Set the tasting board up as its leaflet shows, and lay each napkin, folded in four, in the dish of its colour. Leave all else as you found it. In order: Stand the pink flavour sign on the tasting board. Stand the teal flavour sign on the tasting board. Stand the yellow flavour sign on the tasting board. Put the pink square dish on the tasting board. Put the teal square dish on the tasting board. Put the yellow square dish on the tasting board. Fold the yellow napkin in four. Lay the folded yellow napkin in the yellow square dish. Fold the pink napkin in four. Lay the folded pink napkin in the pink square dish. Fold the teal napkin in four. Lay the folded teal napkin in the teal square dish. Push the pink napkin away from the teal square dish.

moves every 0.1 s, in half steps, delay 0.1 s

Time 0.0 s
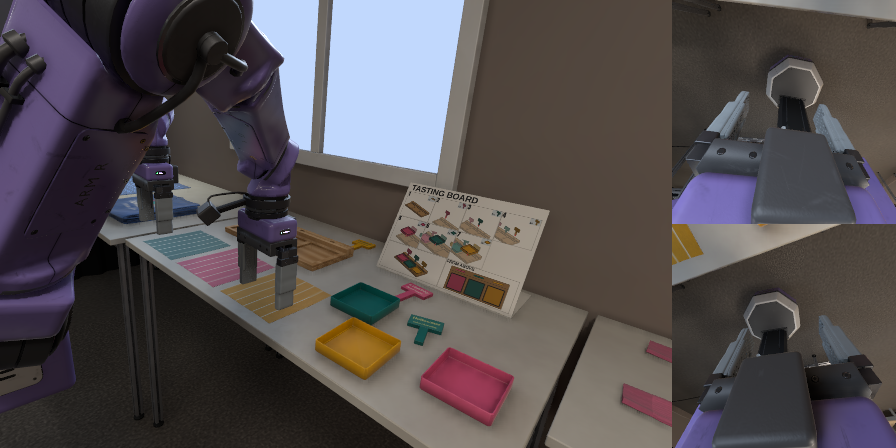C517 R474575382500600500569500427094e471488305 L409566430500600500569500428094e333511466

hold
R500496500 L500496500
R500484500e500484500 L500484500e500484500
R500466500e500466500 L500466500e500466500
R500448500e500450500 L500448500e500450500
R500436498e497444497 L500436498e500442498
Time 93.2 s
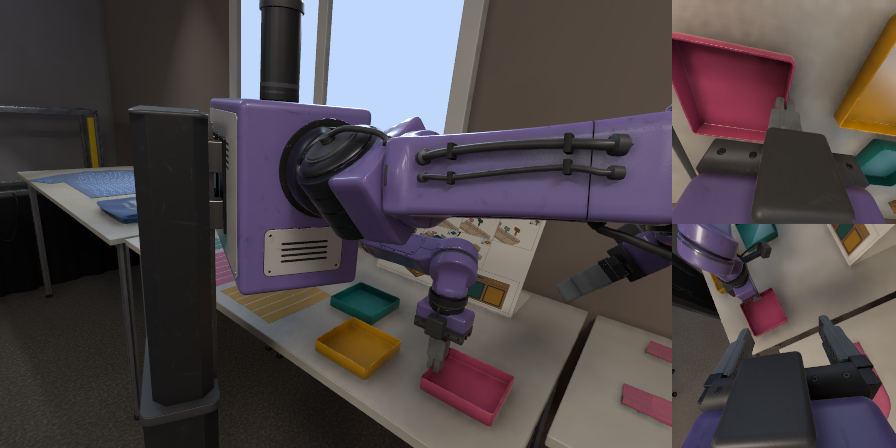C517 R598561380465577554583500555094e555505296 L554618400500600501422499563002e507569469

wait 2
L498490502
L498478502
L500458502
L503442503
L498430521
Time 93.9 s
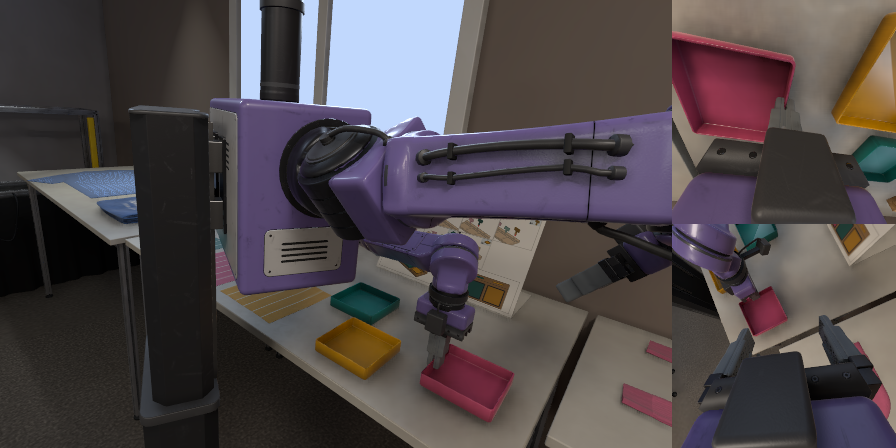C517 R598561380464577554583500555094e555505296 L554615400500600501422499563002e508568469

L489430545
L475446577
L468466599
L462484610
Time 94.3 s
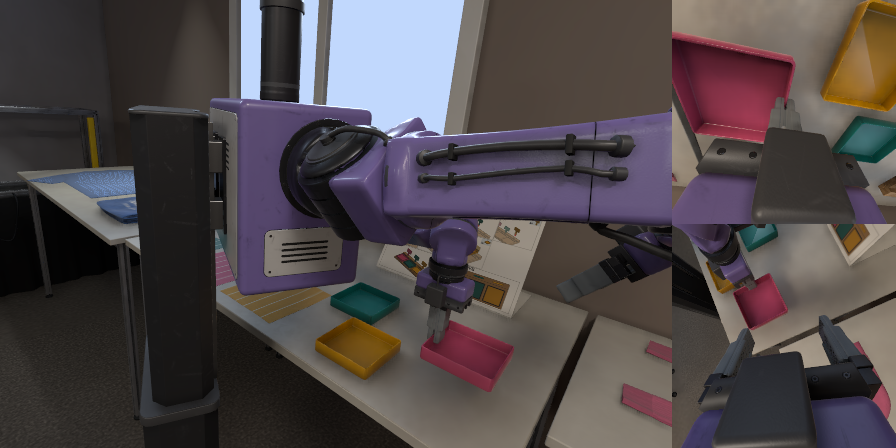C517 R598561380464577554583500555094e555505296 L553603406500600500422500563002e510563477

L463492612
L463496612e436502591
L463500614500500502500
L464500618
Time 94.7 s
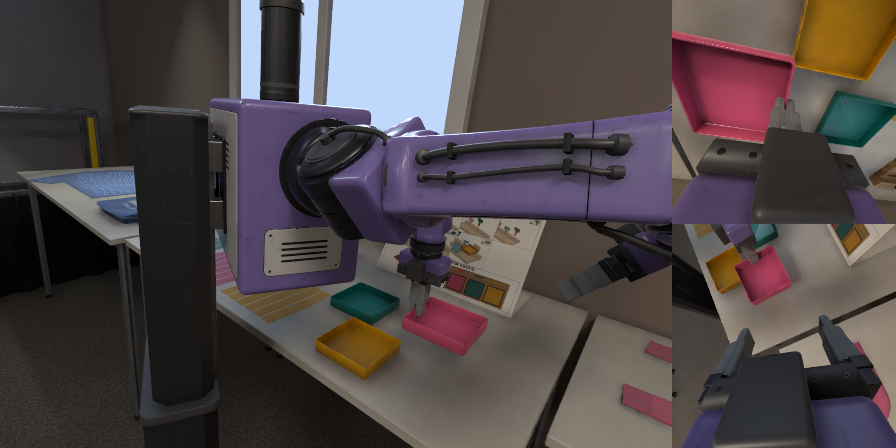C517 R598561380464577554583500555094e555505296 L547601425500600500422500563002e502563494

L462500620
L465500622
L464500620
L463500616
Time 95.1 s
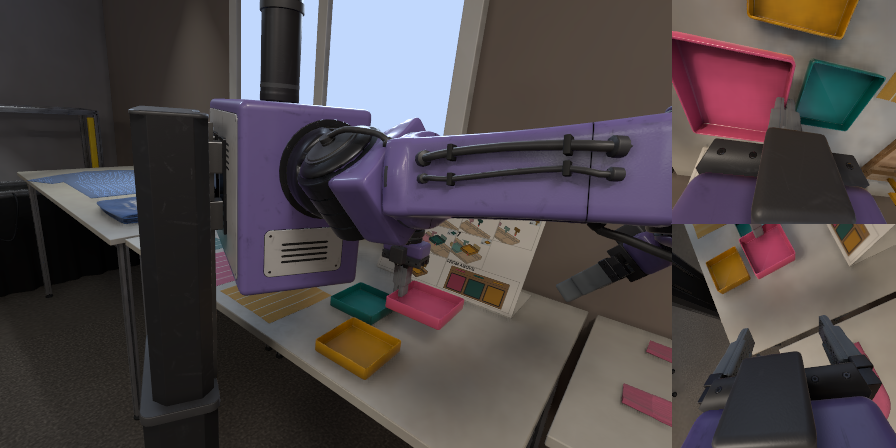C517 R598561380464577554583500555094e555506296 L541601445500600500422500563002e488561508

L461498613
L454498610e400472550
L447496607e393466543
L437498606
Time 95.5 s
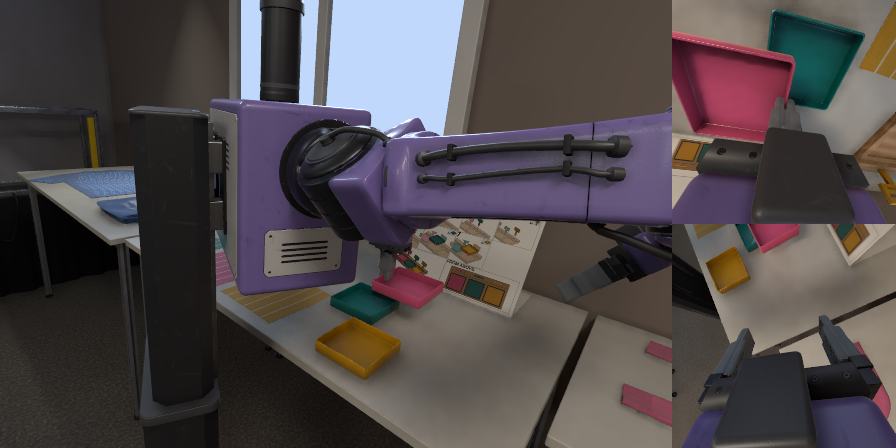C517 R598561380464577554583500555094e555506296 L535601465500600500422500563002e472556519

L428498603500502500500
L423502600e383408537
L422504596500504500500e390390530
L424502596e399380517
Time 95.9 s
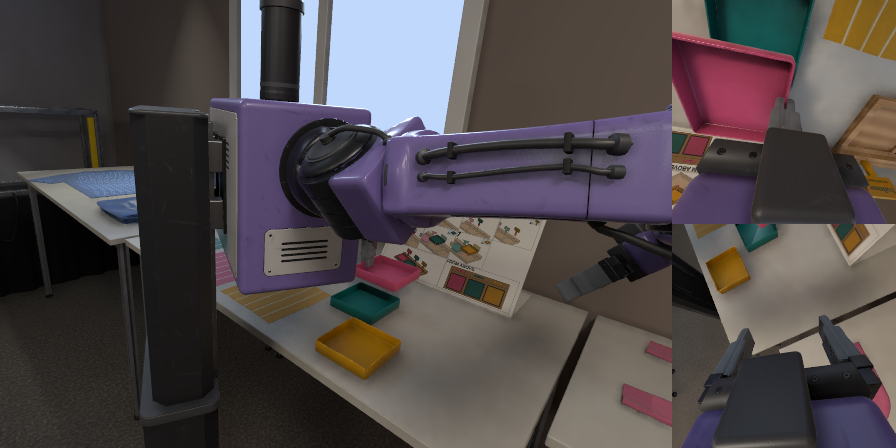C517 R598561380464577554583500555094e555505296 L526601481500600500423500563002e452547526

L426498593
L426498595
L427500597500502500500
L425500598
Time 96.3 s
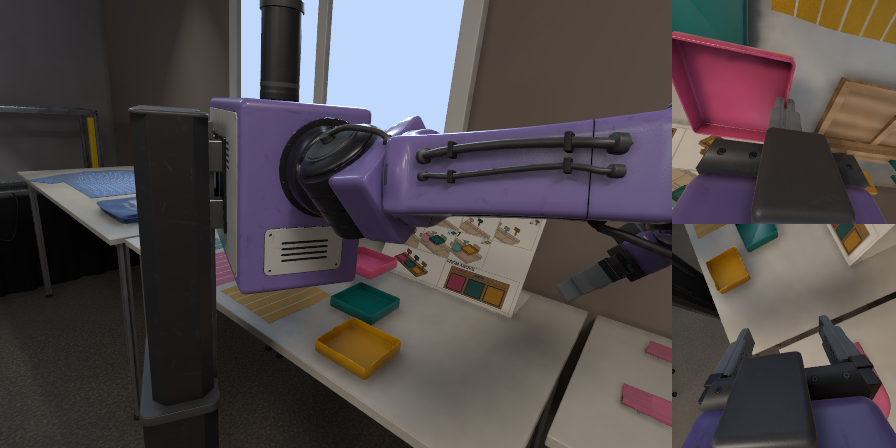C517 R598561380464577554583500555094e556505296 L513601497500600500424500565002e435527528

L424500594
L421496590
L419496589
L414496586
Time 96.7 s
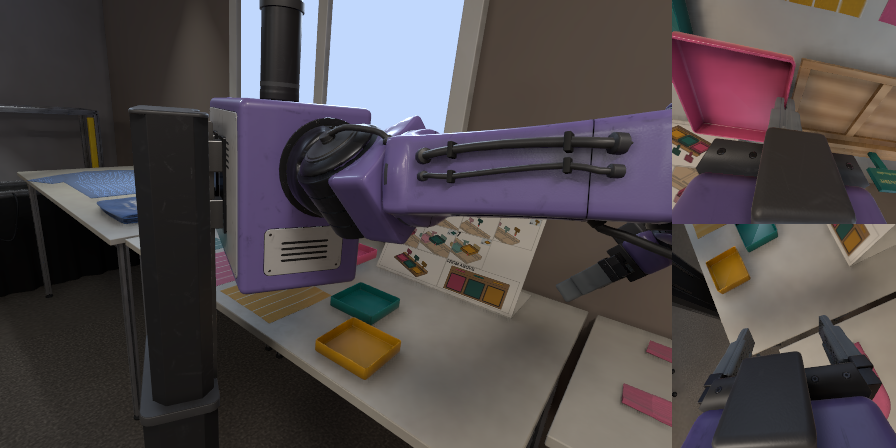C517 R598561380464577554583500555094e556505296 L499601516500600500424500566002e423510523

L413498582
L411500580
L410502578e472460463
L410502578e477466468
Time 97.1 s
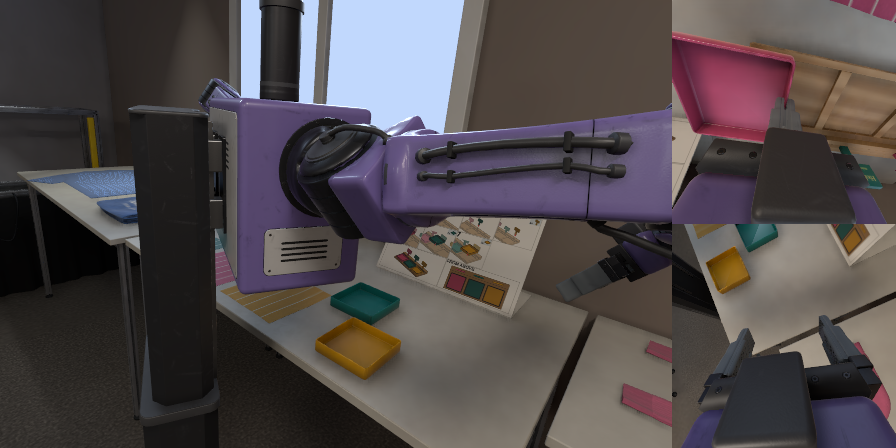C517 R598561380464577554583500555094e555505296 L484601531500600500424500565002e415500516

L410502576e482472471
L410500578e480480476
L408498577e483488479
L410494576e484492483
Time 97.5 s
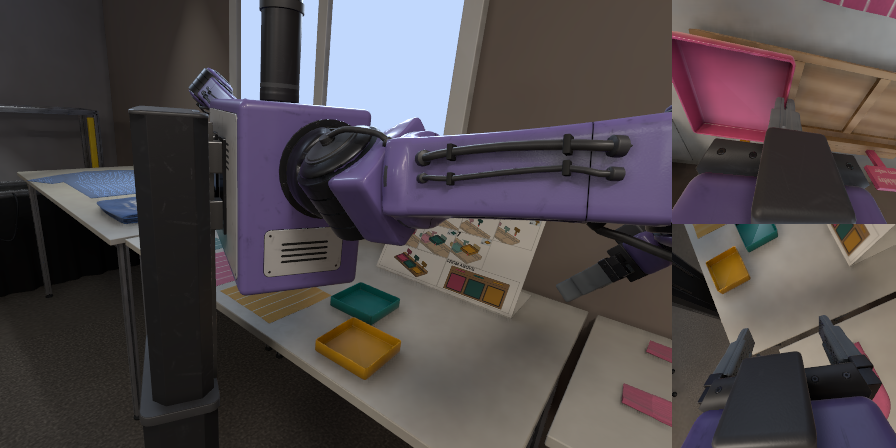C517 R598561380464577554583500555094e555506296 L471602542500600500424500565002e412495511

L410494576e487498486
L410494578e490504492
L411498580e494510499
L411498580
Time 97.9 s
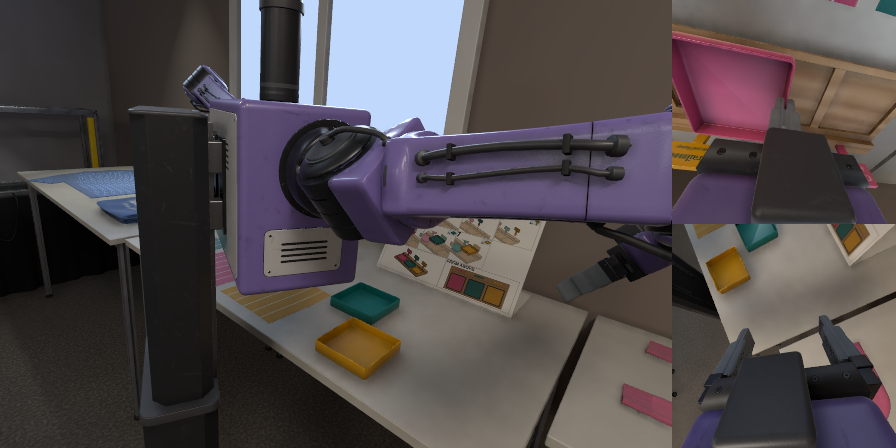C517 R598561380465577554583500555094e555506296 L454601558500600500424500565002e409494509

L411500580
L412502584
L412502588
L412500586e516536525
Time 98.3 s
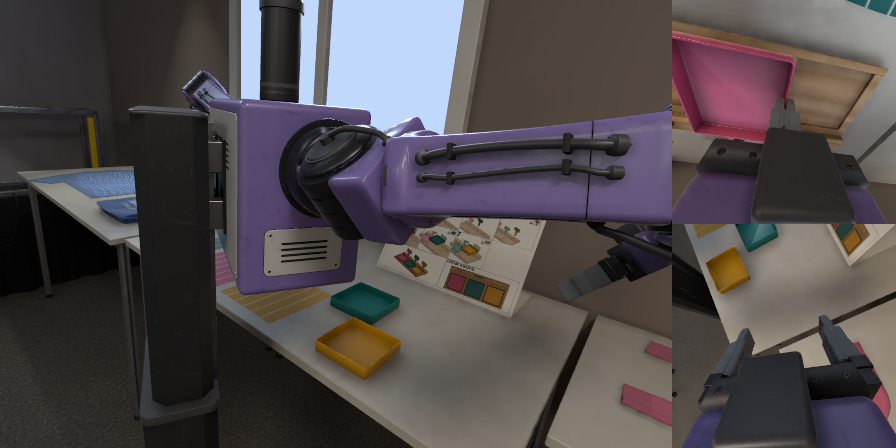C517 R598561380465577554583500555094e555505296 L438601572500600500424500565002e409498510

L413500582e520536528
L416502577e525540531
L423508572
L441524558
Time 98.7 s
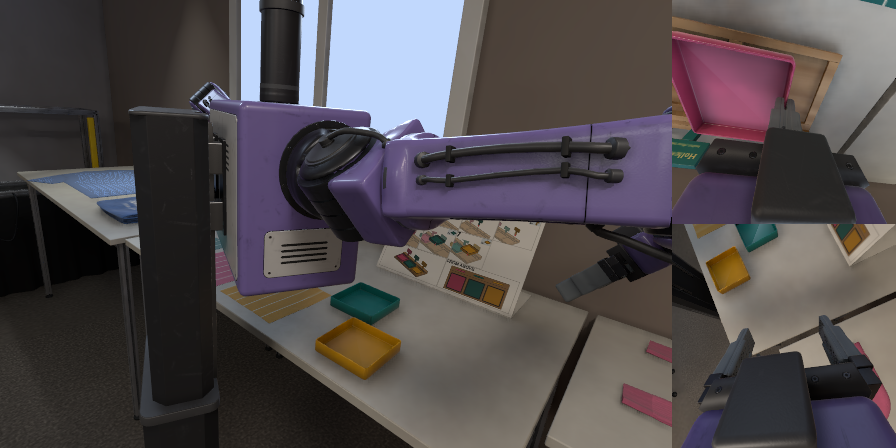C517 R598561380465577554583500555094e555506296 L424601587500600499424500565002e412505515

L464538540
L487542523
L498536511
hold
